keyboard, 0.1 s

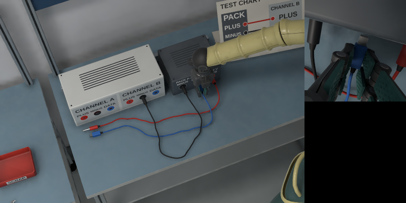R 77 1788 1130, -2 100 5, 95 0 31, 16. Camera 1850, -6 85 52, 100 7 0

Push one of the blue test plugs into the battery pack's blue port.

> a1 w2 x15
